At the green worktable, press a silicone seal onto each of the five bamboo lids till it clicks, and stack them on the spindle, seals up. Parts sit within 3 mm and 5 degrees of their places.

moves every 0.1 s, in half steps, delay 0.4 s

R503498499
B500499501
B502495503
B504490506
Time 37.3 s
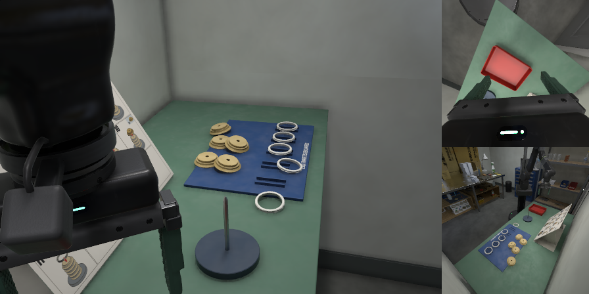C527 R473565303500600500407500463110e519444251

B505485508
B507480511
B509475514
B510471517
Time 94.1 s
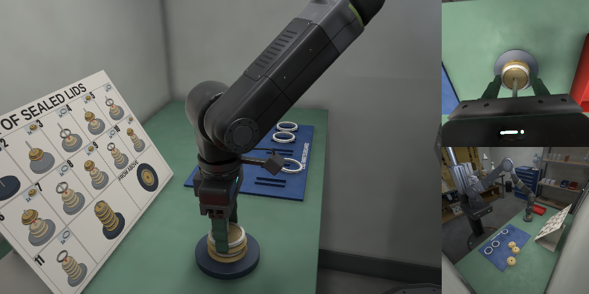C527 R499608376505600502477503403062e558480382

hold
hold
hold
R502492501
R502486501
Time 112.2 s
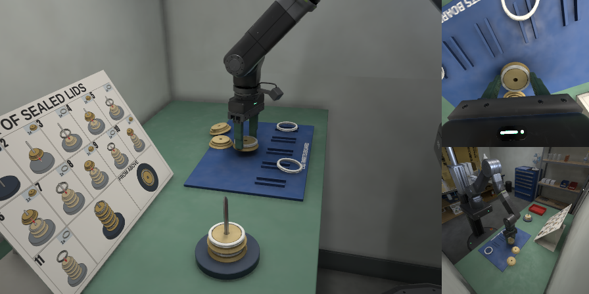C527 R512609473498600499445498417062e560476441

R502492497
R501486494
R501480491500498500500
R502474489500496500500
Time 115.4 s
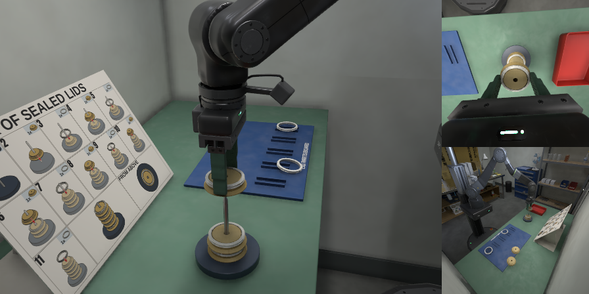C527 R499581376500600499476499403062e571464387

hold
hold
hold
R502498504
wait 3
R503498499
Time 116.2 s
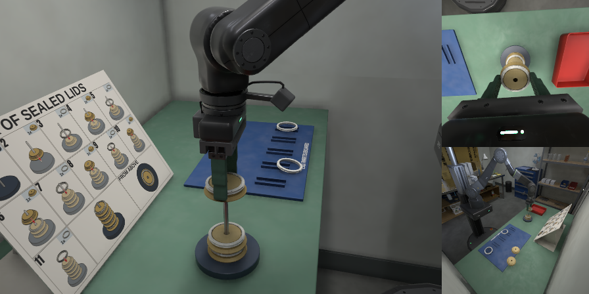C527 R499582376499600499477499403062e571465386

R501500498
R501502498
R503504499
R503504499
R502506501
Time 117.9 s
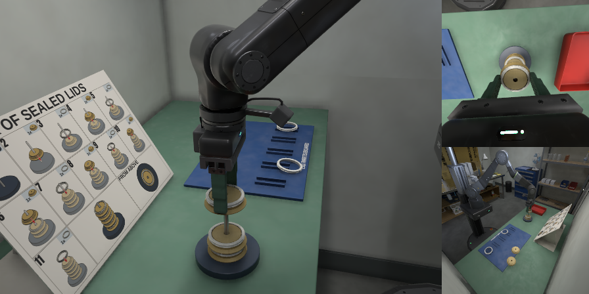C527 R499589375499600500477500403062e568468385

R502510501
R502510501
R502508501
R502508501
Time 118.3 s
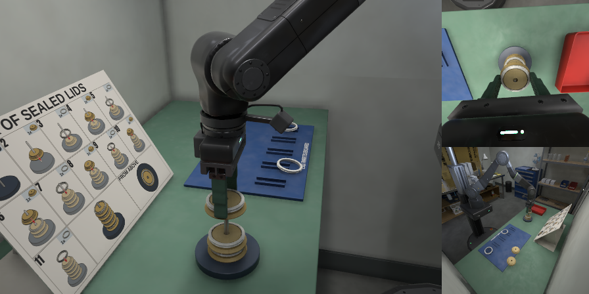C527 R499591375499600499477499403062e567469385

R502510501
R503512499
R503510499
R502510501
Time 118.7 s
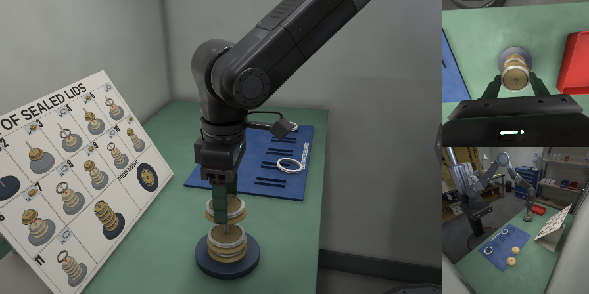C527 R499594375499600499477499403062e566470384

R502510501
R502510501
R502508501
R503508499
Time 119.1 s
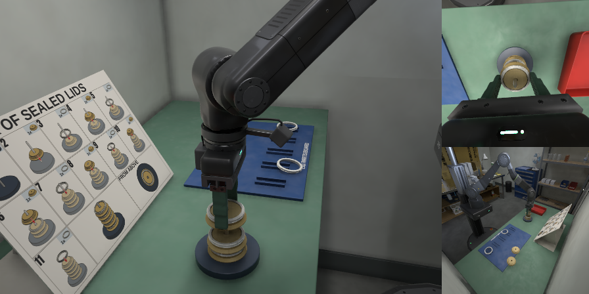C527 R499596375499600499477499403062e564472384

R503508499
R503508499
R503508499
R503510499
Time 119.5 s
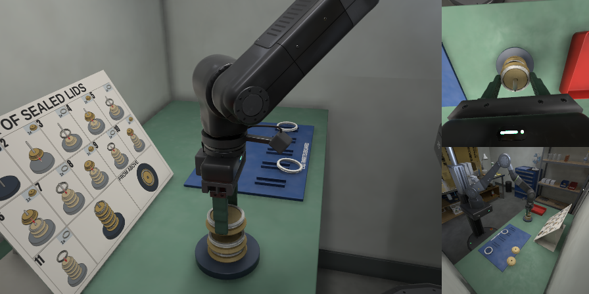C527 R499599375499600499477499403062e563473383

R503508499
R503506499
R503504499
R503504499
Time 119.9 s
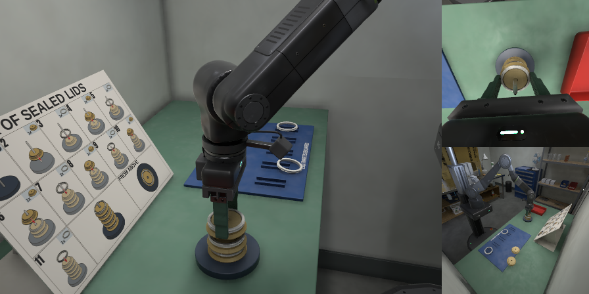C527 R499601375499600500477499403062e562475383

R503502499
R502502501
R503502499
R503504499
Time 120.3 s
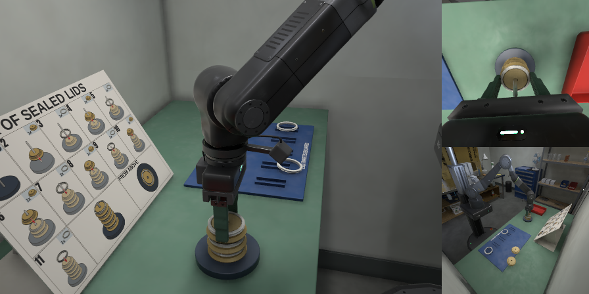C527 R499602375499600500477499403062e562475383

R503504499
hold
R503502499
hold
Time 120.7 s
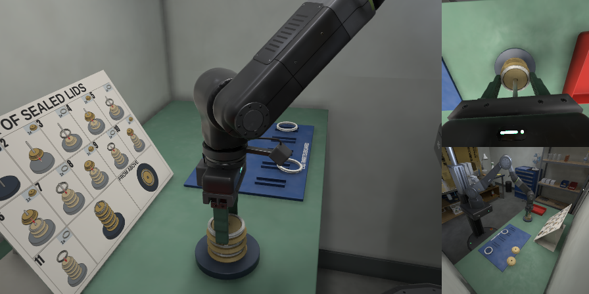C527 R499603375499600500477499403062e561476382

hold
R503500499500500500514
R504500498
hold
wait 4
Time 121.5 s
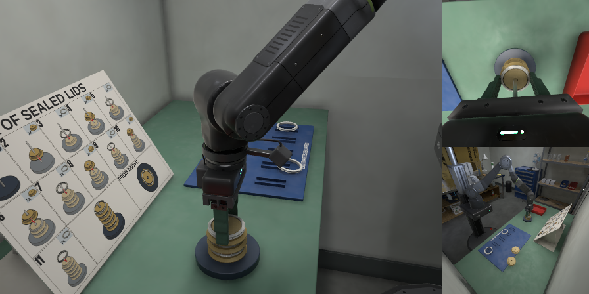C527 R499604375499600500477500403066e561476382

hold
R502490501
R502484501
R502478501
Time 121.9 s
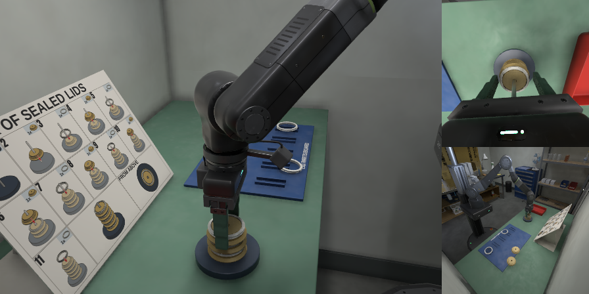C527 R499604375499600500477499403076e561476382

R502470501
R500456500
R499442502
R502424504
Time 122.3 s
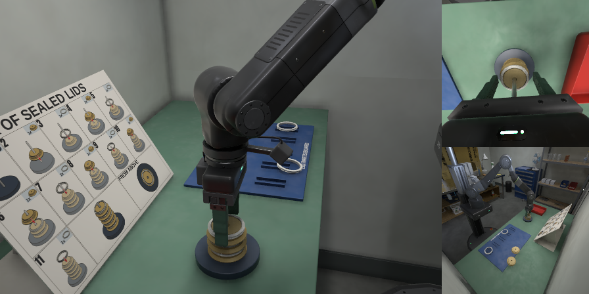C527 R499601375499600500477499403076e562475383

R507418511
R525442536
R541476563
R547500576501502503500
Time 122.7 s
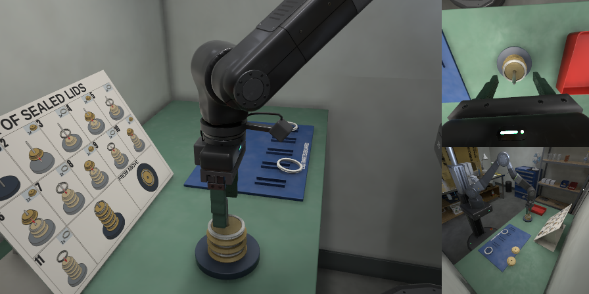C527 R499589375499600500477499403076e568468385

R548512579501504506500
R548518579501504506500
R549518580501502506500
R547518583501502506500
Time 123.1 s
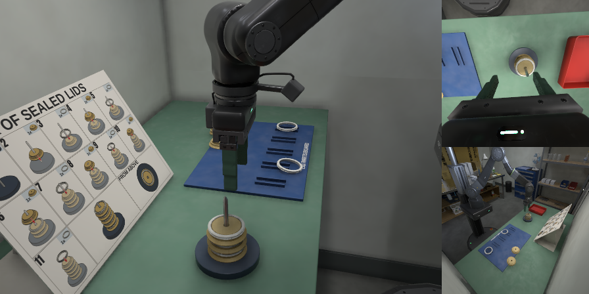C527 R506582387498600500476499403076e574459392

R545518587501504506500
R548518586501504506500
R552516584501504506500
R551516581504504505500
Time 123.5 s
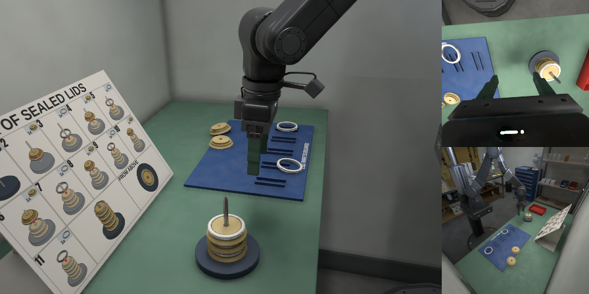C527 R517587407493600500474498404076e578455400

R549518577504502505500
R547518576501502506500
R546518578501504506500
R540530576501504506500
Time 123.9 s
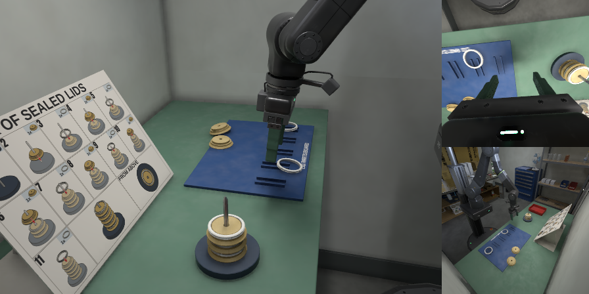C527 R527590423490599502471498404076e579453409

R532544569501502506500
R521562558
R510570544
R501560524
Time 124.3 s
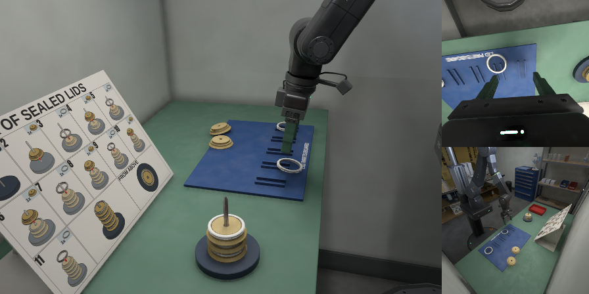C527 R536596440485599502469498405076e579454420

R497544508
R500528500
R500518500
R500512500
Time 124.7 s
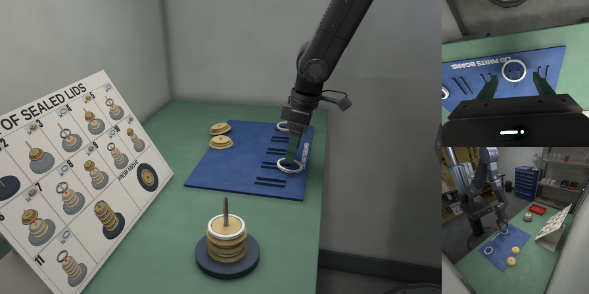C527 R539610450484599502469497405076e568464428

R498510499
hold
hold
hold
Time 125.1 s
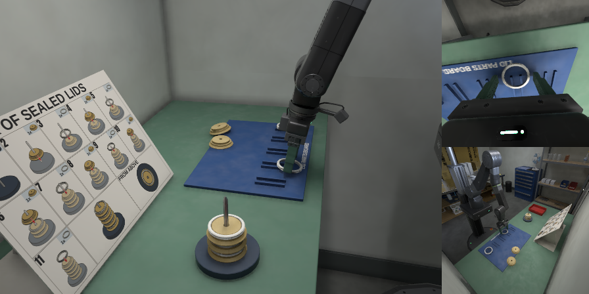C527 R538615450484599503469498405076e564468429

hold
hold
hold
R501500498
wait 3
R503500499500502500460
R503502499500502500460
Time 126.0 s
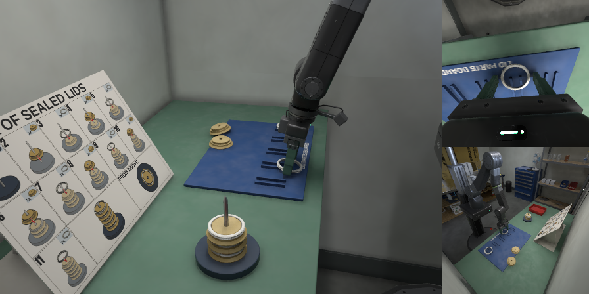C527 R538616450484599503469498405076e563469429

R503500499500500500460
hold
R502500501500500500460
R502500501500500500490
R500498500500500500490
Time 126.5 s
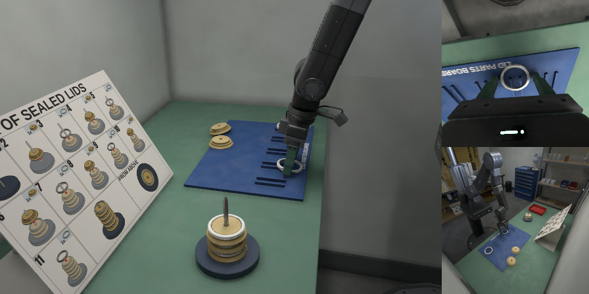C527 R538616450484599503468498405076e563469429

R501498498502500501490
hold
hold
R502500501
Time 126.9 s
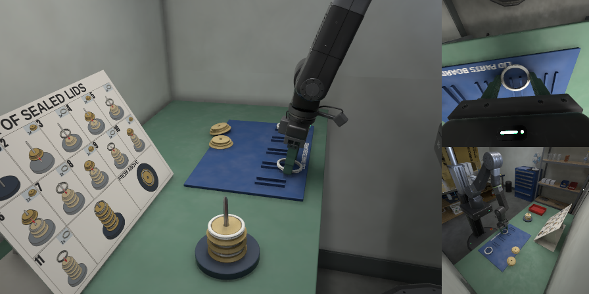C527 R538616450485599503468498405062e563469429

hold
hold
R503492499
R504486498
R504478498
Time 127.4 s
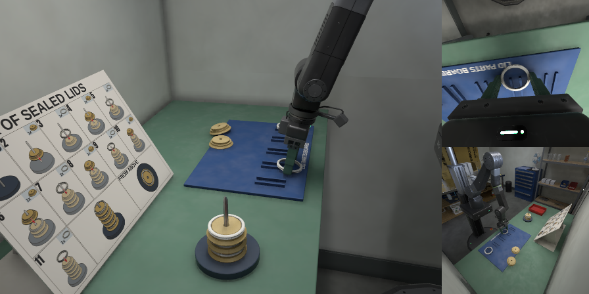C527 R538616450484599504468498405062e563469429

R504472498
R501462503
R492454514498500499500
R471468532498502496500
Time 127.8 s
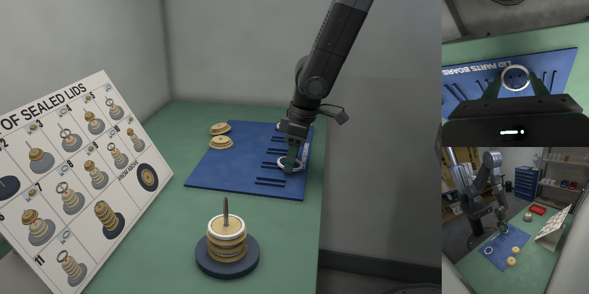C527 R538613450484599504468498405062e565467428

R449490544499504494500
R441500550500504493500
R443498550500504493500
R444496552499504494500
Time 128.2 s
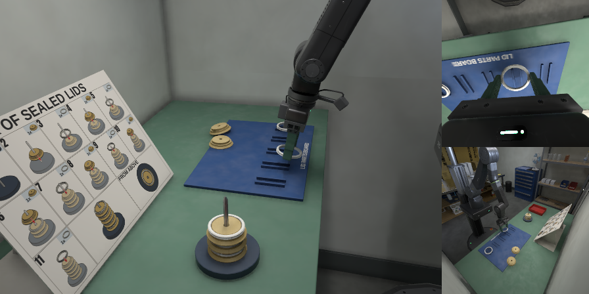C527 R536605453485599503468498405062e570461429

R443498554499504494500
R444500552497504493500
R443498550500504493500
R441496550500504493500
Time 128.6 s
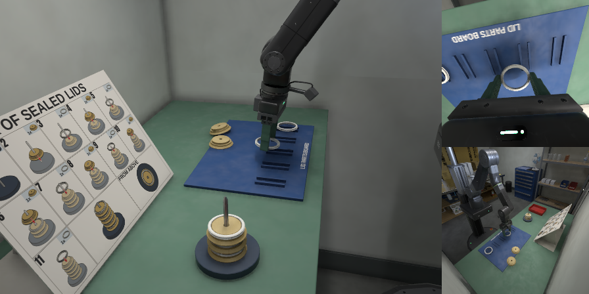C527 R521605466491600502464499407062e566467435

R437498548499504494500
R438498551499504497500
R442498551
R458510538500500500500
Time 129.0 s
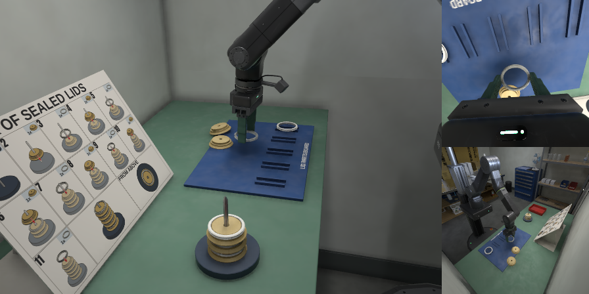C527 R509605476497600501462500408062e560476442

R477522519
R491524506
R497518501
R501514498
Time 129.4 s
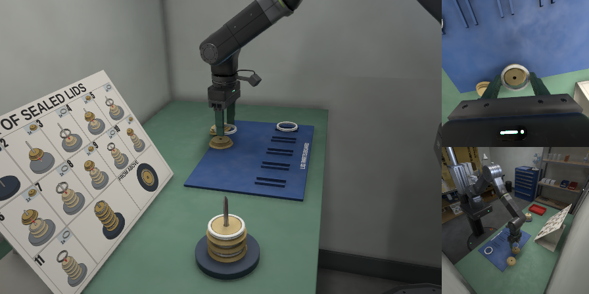C527 R497606487499600500460500408062e555486447

R501508498
R501502498
R501500498
hold
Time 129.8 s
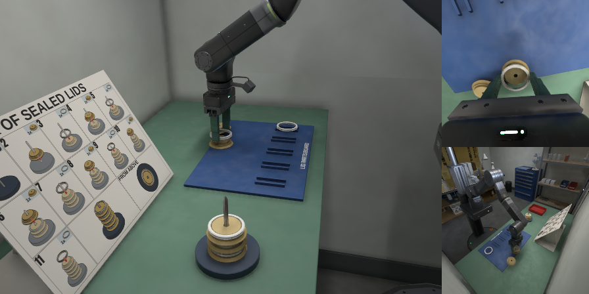C527 R495611488499600500460500408062e553490448

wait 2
R501500498
R498502499
R500504500
R503504499
R503504499
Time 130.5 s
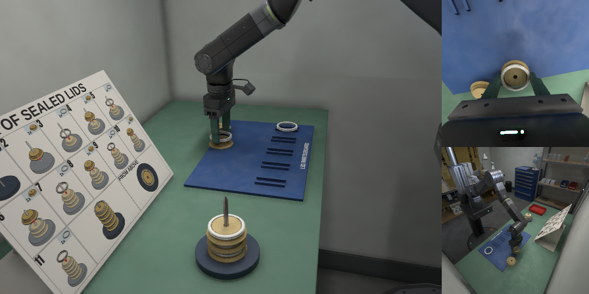C527 R495611488499600500460500408062e553491448

hold
R503502499
R503504499
R500504500
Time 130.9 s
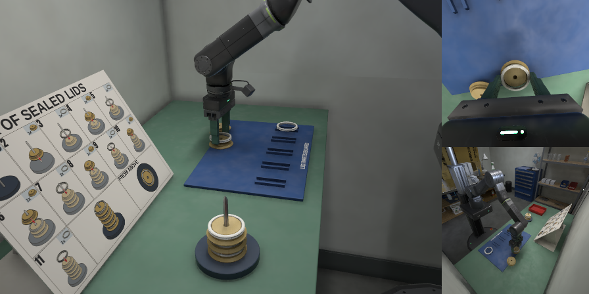C527 R495613488499600500460500408062e552491448

R500502500
R501502498
R501502498
R501504498
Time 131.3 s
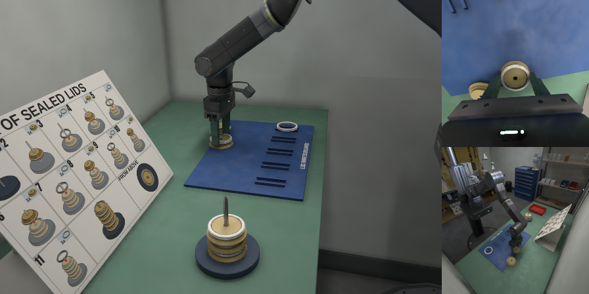C527 R495614488499600500460500408062e552492448

R501504498
R501506498
R501508498
hold
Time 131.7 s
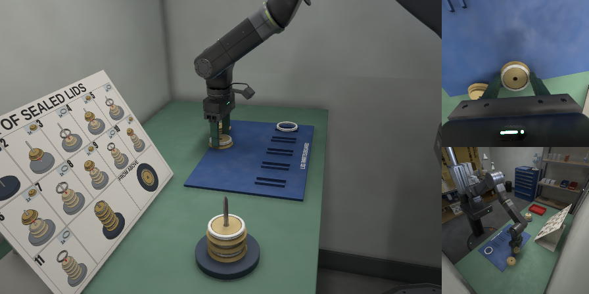C527 R495614488499600500460500408062e552493448

R501510498
R501512498
R501514498
hold
R500500500500500500500
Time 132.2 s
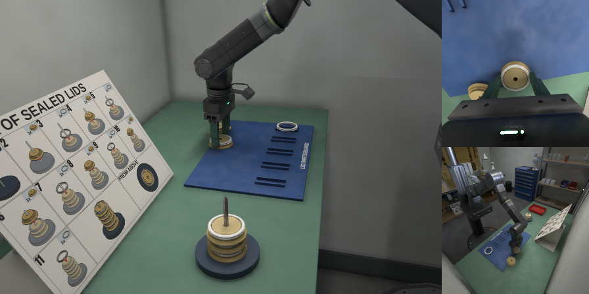C527 R495614488499600501460500408062e551493448

R501500498
hold
hold
hold
hold
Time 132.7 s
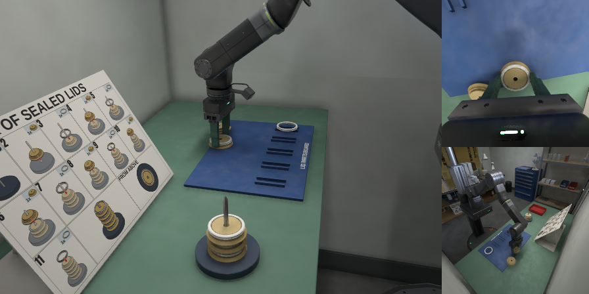C527 R495614488499600501460500408062e551493448

R503494499
R504490498
R501482498
R501478498
R503478499
R503480499
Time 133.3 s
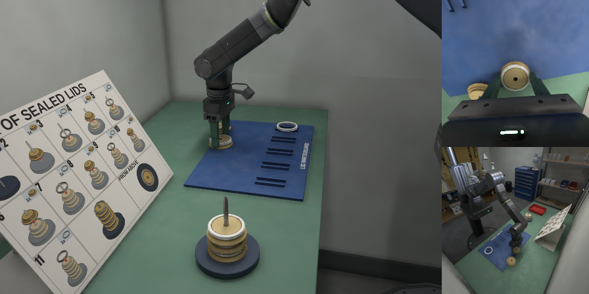C527 R495614488499600501460500408062e552492448

R500484500
R500488500
R503494499498500499500
R503498499
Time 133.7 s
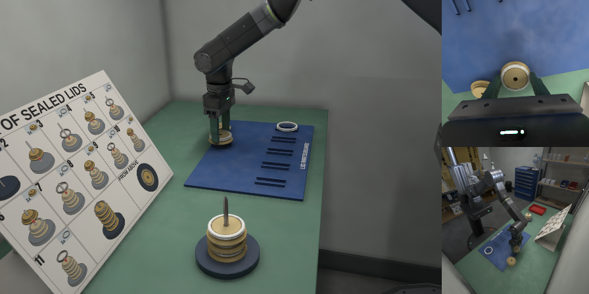C527 R495609488499600501460500408062e553489448

hold
hold
R502492497
R501488494
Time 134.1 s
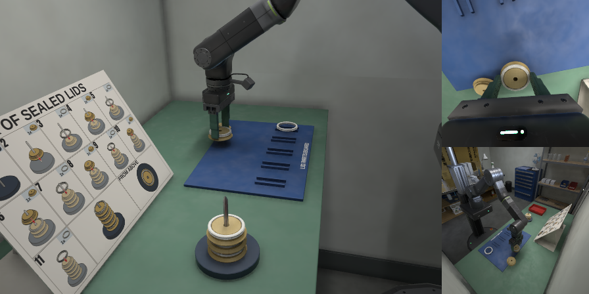C527 R495608488499600500460500408062e554489448

R502482489
R502474485
R501460479500498500500
R502450473500496500500
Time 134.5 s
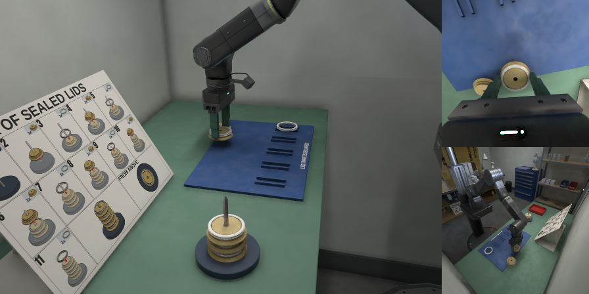C527 R495607487499600500460500408062e554488447

R505442458
R509440444500498500500
R506452429500496500500
R504470418500496500500
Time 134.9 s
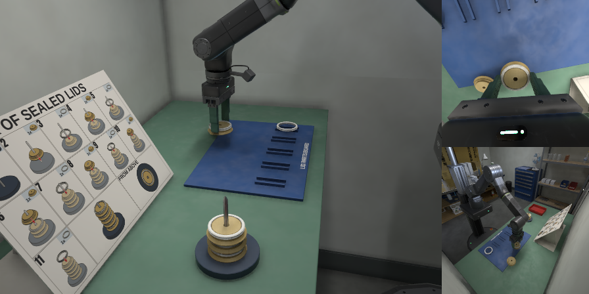C527 R495599483499600500462500408062e557482444

R503482415500496500500
R503484415
R502486417498496499500
R500488416
